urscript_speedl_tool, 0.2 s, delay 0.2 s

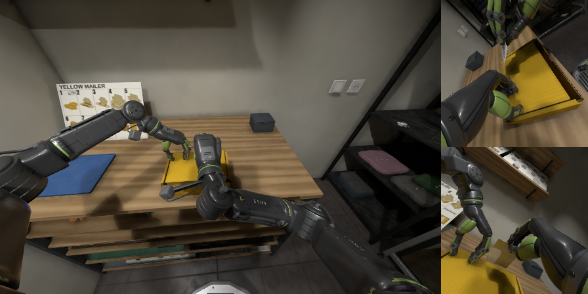R -69 314 383, -19 56 80, -5 -82 56, 0, tips 15 40 124, 24 51 125, 7 51 126, -10 43 56, -22 42 51. L -166 408 424, 3 100 -5, -98 1 -21, 31, tips 15 -23 125, 21 -69 125, 4 -69 125, -12 -69 122, -28 -71 109. Base. Head 0 40. Camera 502, 0 64 77, 100 0 0

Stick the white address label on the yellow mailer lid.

speedl(in_tool([-0.002, -0.094, 0.008, 0.00, 0.04, -0.03]), a=5) # right
rq_move(255) # right
set_thumb([0.000, 0.000, 0.000]) # right
set_index([0.000, 0.000, 0.000]) # right
set_middle([0.000, 0.000, 0.000]) # right
set_ring([0.000, 0.000, 0.000]) # right
set_little([0.000, 0.000, 0.000]) # right
speedl(in_tool([0.000, 0.000, 0.000, 0.00, 0.00, 0.00]), a=5) # left
rq_move(159) # left
set_thumb([-0.001, -0.006, 0.002]) # left
set_index([0.000, 0.000, 0.000]) # left
set_middle([0.000, 0.000, 0.000]) # left
set_ring([0.000, 0.000, 0.000]) # left
set_little([0.000, 0.000, 0.000]) # left
set_base([0.000, 0.000, 0.00])
set_head([0.00, 0.00])
